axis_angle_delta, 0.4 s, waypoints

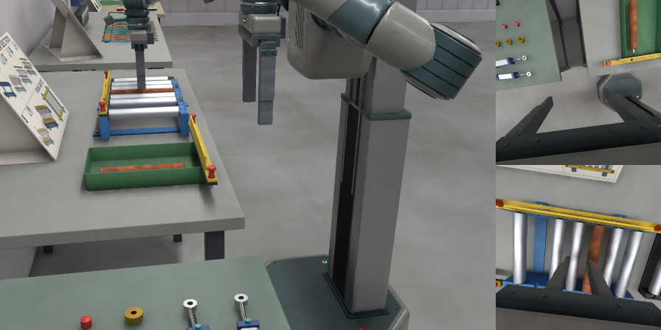R 548 -248 113, 0 1 -100, 0 -100 -1, 41. L 346 520 258, 0 0 -100, 0 -100 0, 128. Base. Camera 551 1462 544, -18 -90 -39, -98 19 1

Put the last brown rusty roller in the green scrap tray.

right position: 0.0 -4.2 -3.8; rotation: -0.90 0.35 -0.26 0.4
left position: 0.0 0.0 0.0; rotation: 0.99 -0.15 0.01 0.1
base: 0.0 0.0 0.0
